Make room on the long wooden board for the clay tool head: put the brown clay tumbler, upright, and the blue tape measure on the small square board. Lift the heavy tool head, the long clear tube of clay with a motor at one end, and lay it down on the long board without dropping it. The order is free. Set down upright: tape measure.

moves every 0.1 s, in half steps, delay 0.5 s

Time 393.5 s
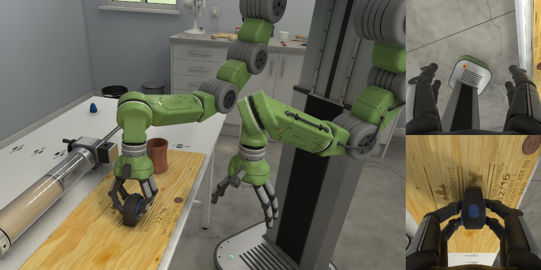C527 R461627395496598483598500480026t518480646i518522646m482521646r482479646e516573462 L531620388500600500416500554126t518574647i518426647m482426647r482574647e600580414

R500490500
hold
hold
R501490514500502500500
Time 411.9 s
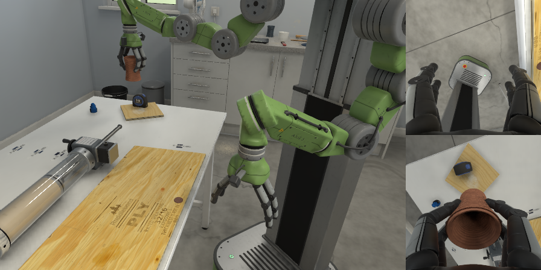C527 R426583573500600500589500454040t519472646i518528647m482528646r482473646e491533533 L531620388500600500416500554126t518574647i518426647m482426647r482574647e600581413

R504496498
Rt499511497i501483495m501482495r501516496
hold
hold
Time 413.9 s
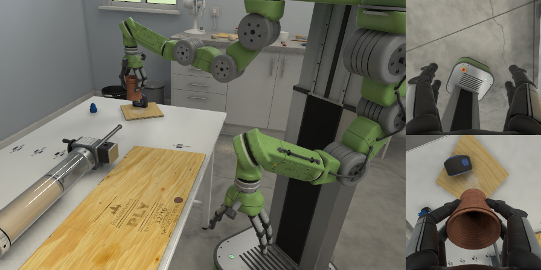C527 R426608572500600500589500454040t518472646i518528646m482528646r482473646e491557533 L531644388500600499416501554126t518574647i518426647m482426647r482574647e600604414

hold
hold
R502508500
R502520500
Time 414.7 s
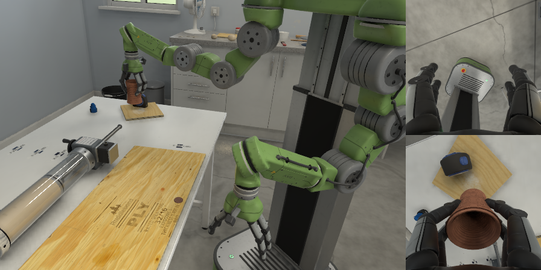C527 R426611572500600500589500454040t518472646i518528646m482528646r482472646e491561533 L531647388500600499416500554126t518574647i518426647m482426647r482574647e600607414

R502524500
R504516500t500508498i501487496m501486496r501512497
R504508500t500503499i500496499m500495499r500504499
Rt500499500i500501500m500501500r500499500
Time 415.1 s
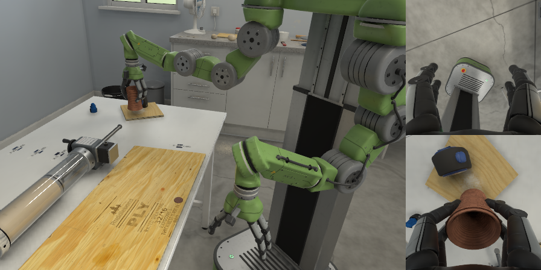C527 R426621572501600500589499454040t518472646i518528646m482528646r482472646e491567532 L531647388500600499416500554126t518574647i518426647m482426647r482574647e600607414

Rt500499500i500501500r500499500
Rt500498500i500502500m500502500r500499500
Rt500498500i500502500m500503500r500498500
Rt500495500i500507500m500506500r500494500
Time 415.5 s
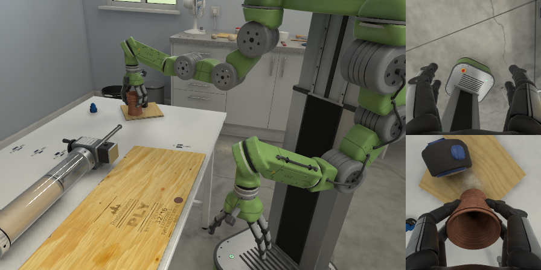C527 R426625572500600500589500454041t519471646i518528646m482528646r482472646e492569532 L531647388500600499416500554126t518574647i518426647m482426647r482574647e600607414

Rt500489500i500513500m500511500r500487500
Rt500485500i500516500m500515500r500483500
Rt500486500i500515500m500515500r500485500
Rt500491500
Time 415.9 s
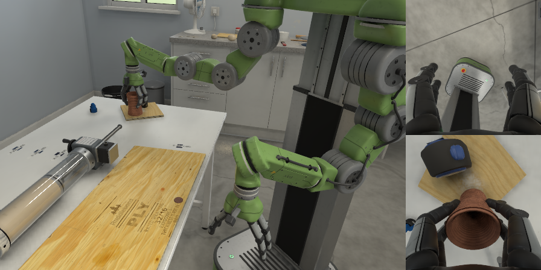C527 R426625572500600500589500454046t519469646i518530646m482531646r482470646e492569532 L531647388500600499416500554126t518574647i518426647m482426647r482574647e600607414

hold
hold
hold
hold
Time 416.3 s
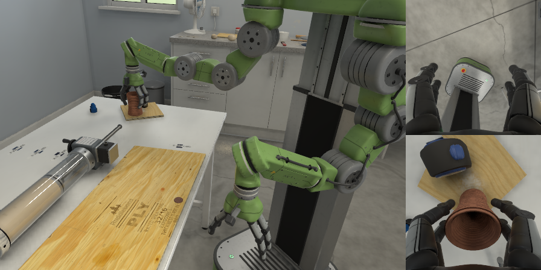C527 R426626572500600500589500454075t519454647i518545647m482544647r482455647e492569532 L531647388500600499416500554126t518574647i518426647m482426647r482574647e600607414

hold
R502484500
R502468500
R502442500
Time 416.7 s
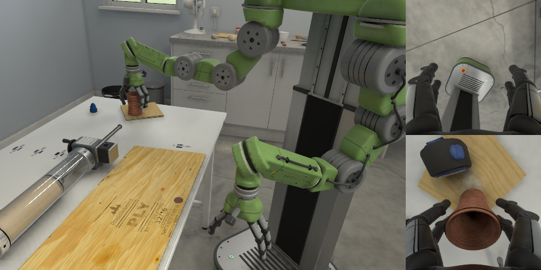C527 R426626572500600500589500454083t519450647i518550647m482549646r482451646e492569532 L531647388500600499416500554126t518574647i518426647m482426647r482574647e600607414

R504420498
R501400490
R500398474t500498500i500502500m500502500r500498500
R495426440500498502500t500493500i500507500m500507500r500492500
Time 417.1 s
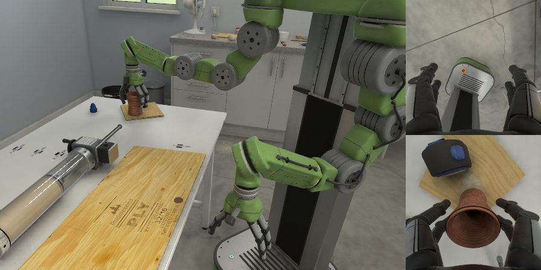C527 R426623572500600500589500454083t519450647i518550647m482549646r482451646e492568532 L531647388500600499416501554126t518574647i518426647m482426647r482574647e600607414

R490460411498498504500t500490500i500510500m500510500r500490500
R488486391496496504500
R488496387496496504500
R490502386496496504500r500498500
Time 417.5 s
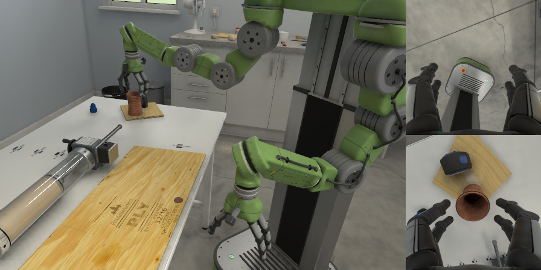C527 R426605570499600500589501454084t519450647i518550647m482550646r482450646e491558531 L531647388500600499416501554126t518574647i518426647m482426647r482574647e600607414

R490502386496494504500
R490502386496494504500
R488502389496494504500
R488500389495494507500e504514455
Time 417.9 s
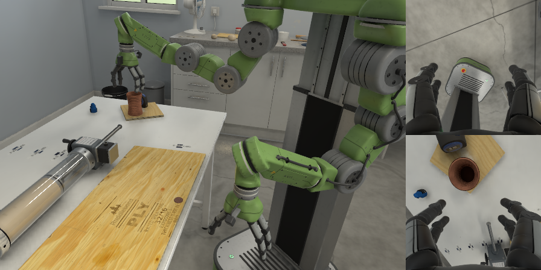C527 R423600550496600500590504456103t519441647i518559647m482559647r482441646e493560521 L531647388500600499416501554126t518574647i518426647m482426647r482574647e600607413

R490500386495494507500e504516455
R490500388497494506500e504516455
R490502388497494506500
R488500389495494508500
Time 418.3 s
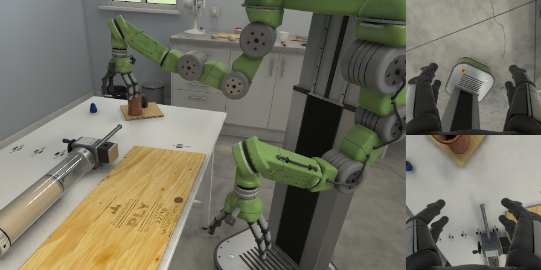C527 R420600527492600498591506459103t519440647i518560647m482559647r482440647e495564511 L531647388500600499416501554126t518574647i518426647m482426647r482574647e600607414

R488502389495494508500
R488502389497494506500
R490500388497494506500
R490500390495494508500
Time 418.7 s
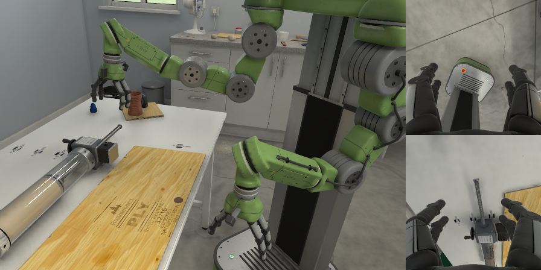C527 R417601503488599495592510463103t519440647i518560647m482559647r482440647e496568501 L531647388500600499416501554126t518574647i518426647m482426647r482574647e600608413

R490500390495494508500
R488500389497496508500
R488500389497496508500
R490500388497494506500
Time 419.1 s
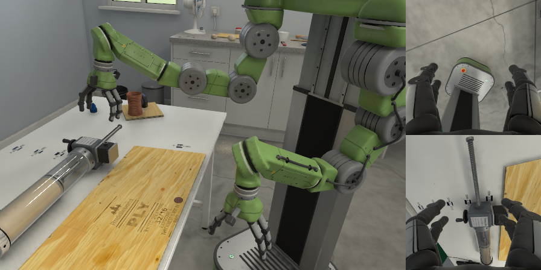C527 R414601480483598492593513467103t519440647i518560647m482559647r482440647e494571492 L531647388500600499416501554126t518574647i518426647m482426647r482574647e600608414

R488500391497494506500
R488500391497496508500
R489500393497496508500
R491500398497496506500
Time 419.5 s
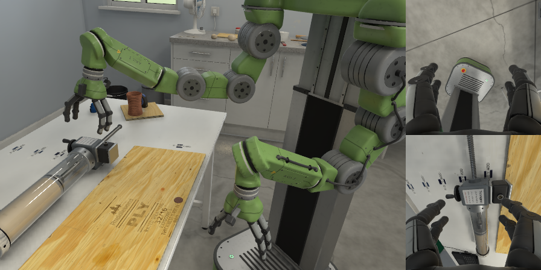C527 R411602456479597490594517469103t519440647i518560647m482559647r482440647e492572482 L531647388500600499416500554126t518574647i518426647m482426647r482574647e600608414

R490500411496496504500
R492500434496498504500
R496498460
R501498484
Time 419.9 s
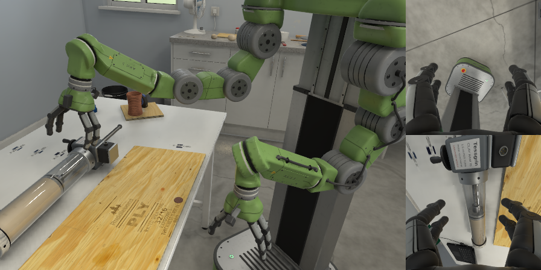C527 R408603433475596487594520472103t519440647i518560647m482559647r482440647e489570471 L531647388500600499416501554126t518574647i518426647m482426647r482574647e600608414

hold
hold
hold
hold
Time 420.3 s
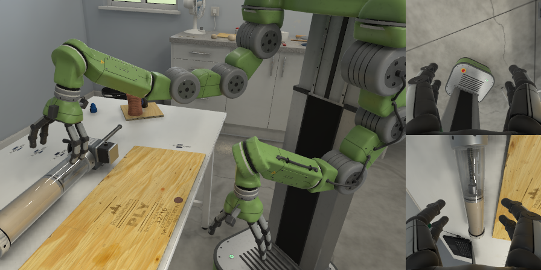C527 R406603419474595486594522474103t519440647i518560647m482559647r482440647e487567463 L531647388500600500416500554126t518574647i518426647m482426647r482574647e600608414

hold
R500500504
hold
R502498502
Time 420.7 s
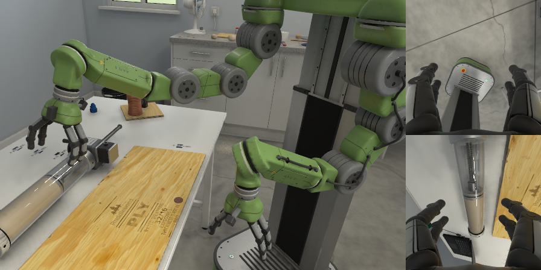C527 R406603418473595485594522474103t519440647i518560647m482559647r482440647e487567463 L531647388500600500416500554126t518574647i518426647m482426647r482574647e600608414

hold
hold
R500506500
R498518496
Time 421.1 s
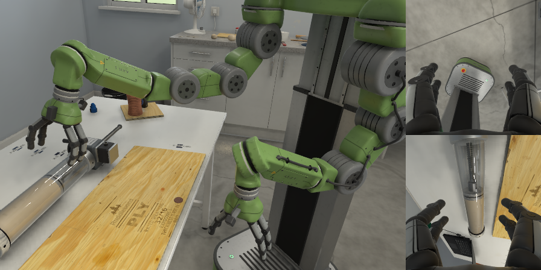C527 R406603418473595485594522474103t519440647i518560647m482559647r482440647e487567463 L531647388500600500416500554126t518574647i518426647m482426647r482574647e600608414

R491536493
R487552489
R483566487
R481576488
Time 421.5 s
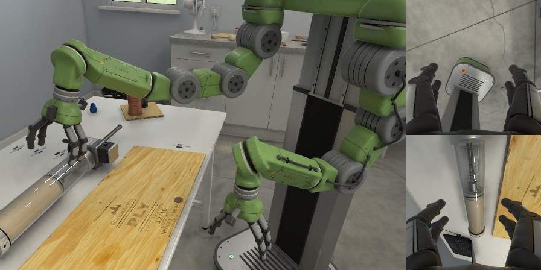C527 R406603418473595485594522474103t519440647i518560647m482559647r482440647e487567463 L531647388500600500416500554126t518574647i518426647m482426647r482574647e600608414

R479578488
R481572490t500504500i500497500m500497500r500503500
R485556491t500506500i500495500m500495500r500505500
R490542495i500495500m500495500r500505500
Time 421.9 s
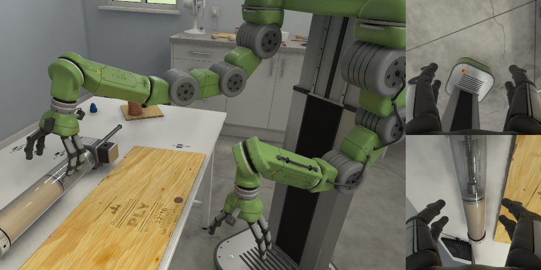C527 R403614416474595486594522474103t519440647i518560647m482559647r482440647e485569462 L531647388500600500416500554126t518574647i518426647m482426647r482574647e600608414

R494530497t500504500i500493501m500493501r500507501
R496520498t500513501i500480501m500479501r500521501
R500510498t500501500i500496500m500496500r500504500
R500504500t500500499i500497499m500497499r500503499
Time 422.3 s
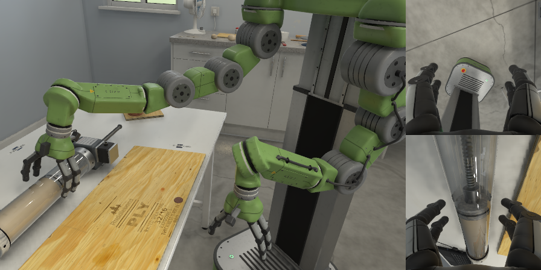C527 R399629414474596486594521474098t519443647i518558647m482557646r482442646e482569461 L531647388500600500416500554126t518574647i518426647m482426647r482574647e600608414

Rt500497499i500498499m500498499r500502499
R502500502t500501500r500504500
R504502502500498500500t500505500i500495500m500495500r500505500
Rt500507500i500495500m500495500r500505500
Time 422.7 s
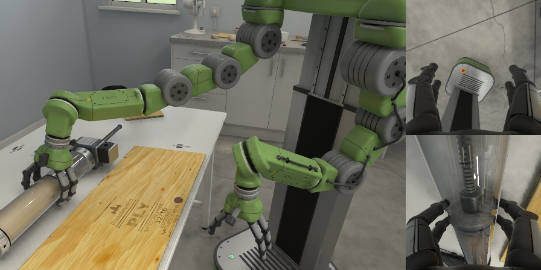C527 R397634413474595485594522474075t519453647i518544648m482543648r482456647e481568460 L531647388500600500416500554126t518574647i518426647m482426647r482574647e600608414

R502500502i500495500m500495500r500505500
Rt500505500i500495500m500495500r500505500
R502502502t500505500i500495500m500501500r500500499
Rt500505500i500495500m500501500r500499500
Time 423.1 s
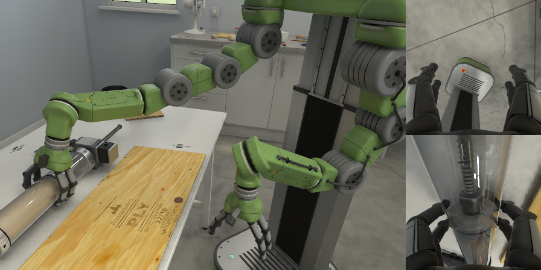C527 R397635413474595485594522474076t519451647i518543646m482542647r482457647e481568460 L531647388500600500416500554126t518574647i518426647m482426647r482574647e600608414

Rt500501500i500495500r500499500
R504502502t500499500i500495500
Rt500510499i500487498m500486498r500514498
Rt500525495i500469491m500466492r500534492
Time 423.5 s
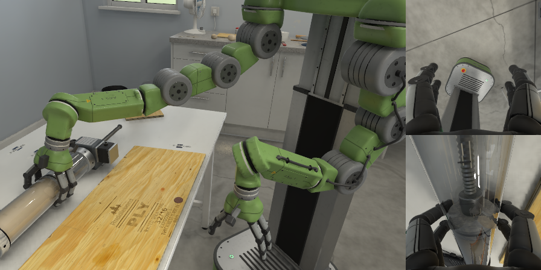C527 R397635413474595485594522475064t519458646i518538646m482541647r482460647e481568460 L531647388500600500416500554126t518574647i518426647m482426647r482574647e600608414

R502494500t500538489i500455480m500451482r500549481
R504482500t500536488i500454478m500450480r500550479
R504464500i500454478
R504446500t500531490i500453478m500449479r500547480
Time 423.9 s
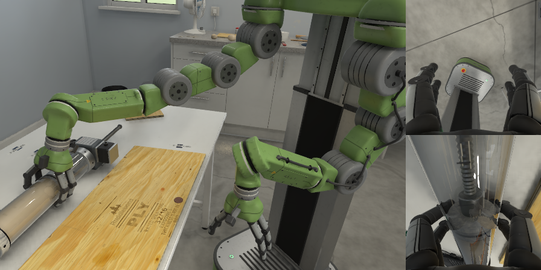C527 R397635413474595485594522475059t519459646i518534646m482540646r482460646e481568460 L531647388500600500416500554126t518574647i518426647m482426647r482574647e600608414

R502428500i500453478m500450480
R500412498
R498398496
R504370498
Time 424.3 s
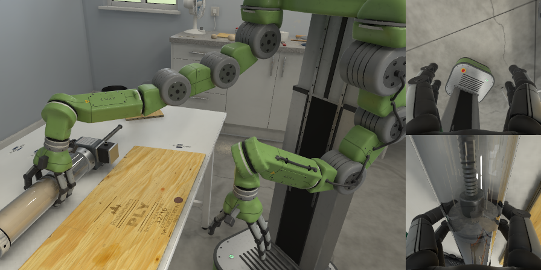C527 R397636413475596485595520475050t519466644i518533646m482539646r482465646e481568460 L530647388500600500416501554126t518574647i518426647m482426647r482574647e600608414

R506386499
R504412498
R506450499
R504462500
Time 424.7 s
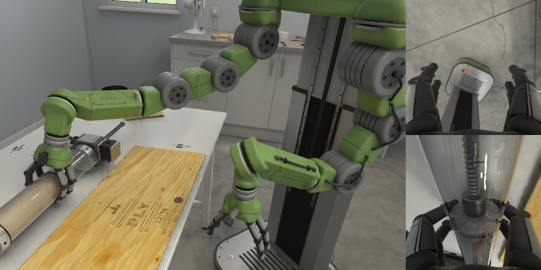C527 R397630413475596486594521475052t519467645i518535647m482541647r482466646e482569461 L530647388501600500416501554126t518574647i518426647m482426647r482574647e601608414

hold
hold
R516456501
R524456498
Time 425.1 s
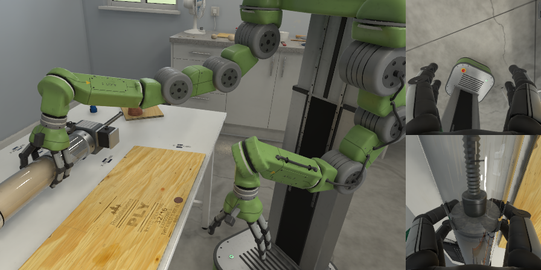C527 R397619413474595485594522474052t519467645i518535647m482541647r482467646e482566460 L531647388500600500416501554126t518574647i518426647m482426647r482574647e601608414

R539460493e512504495
R551460487e522514494
R571462484500502500500e534522495
R585460480e544524494 Le494500499
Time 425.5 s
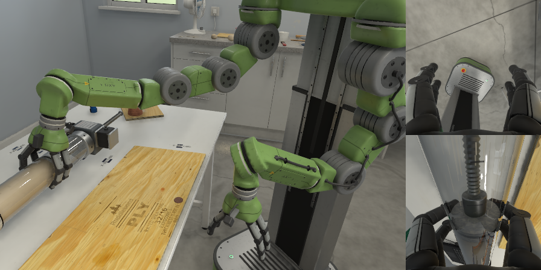C527 R397619413474595485594522474052t519467645i518535647m482541647r482466646e483567461 L530647388501600500416501554126t518574647i518426647m482426647r482574647e601608414

R592460478500502500500e548524496 Le494502497
R594460478e548522496 Le492504497
R596462477e548518496 Le492504497
R594466478500502498500e548514496 Le492504497
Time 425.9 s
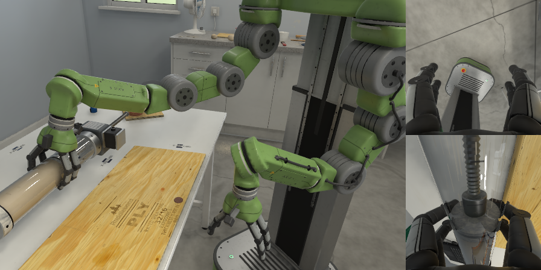C527 R406619411473595485594522474052t519467645i518535647m482541647r482467646e489574461 L530647388501600500416501554126t518574647i518426647m482426647r482574647e601607414

R594466478
R592468478e544508498 Le494504499
R586472478
R577480483e534506499
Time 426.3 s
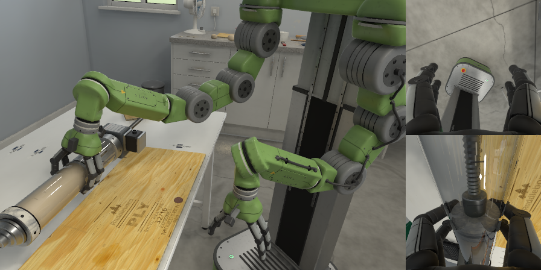C527 R425618407472595486594523473052t519467645i518535647m482541647r482467646e501582461 L531647388500600500416501554126t518574647i518426647m482426647r482574647e600608414

R557488489500502498500e526506502
R539498493e516506503
R520506496e506504501
R508508501e500504502
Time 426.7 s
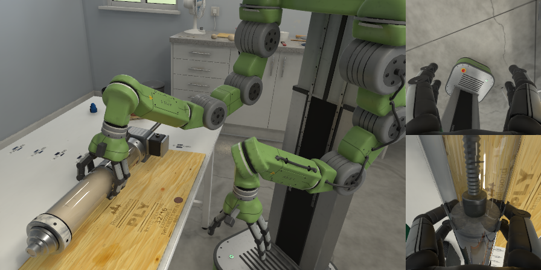C527 R443619402473595486593523472052t519468645i518535647m482541647r482467646e512588462 L531647388500600500416501554126t518574647i518426647m482426647r482574647e600608414

R504502504e498500500
R504494502e496498500
R504488502e496496498
R506488501e496496498 Le498490500
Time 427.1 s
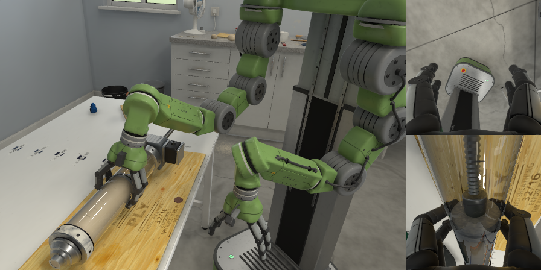C527 R451625400472595486593523472052t519468645i518535647m482541647r482467646e517592463 L531647388500600500416500554126t518574647i518426647m482426647r482574647e600609414

R504486502e496496496
R502504498t500523494i500460485m500458487r500535488e496492496 Le496498498
R502504500t500508499i500485498m500485499r500513498
Rt500499500i500501501m500501500r500500501
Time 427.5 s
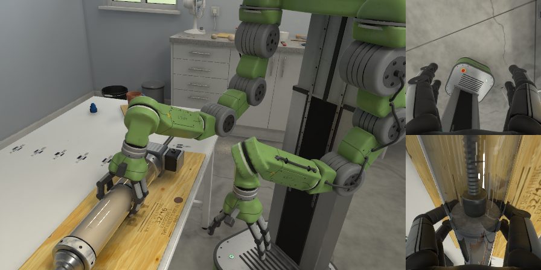C527 R451631400473595486593522472052t519468645i518535647m482541647r482467646e518594464 L531647388500600500416500554126t518574647i518426647m482426647r482574647e600609414

R502500502t500499500i500502501r500499500
R504500502t500499499i500502501m500502500r500499499
R506500501t500499499i500501500m500501500r500499499
Rt500494500i500505500m500504500r500494500
